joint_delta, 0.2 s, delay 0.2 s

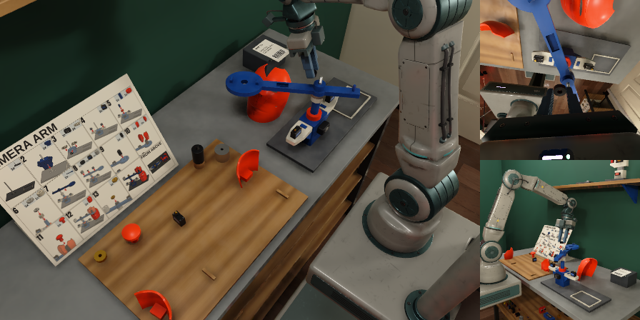R joints 11 15 -7 102 -9 81 -31, 430 -154 277, -33 -8 -94, 26 -96 -1, 25. Torso joints 501. Base. Camera 50 613 946, 39 -49 -78, -78 -63 0

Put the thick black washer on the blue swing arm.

R518493490514493488476475 B500500500
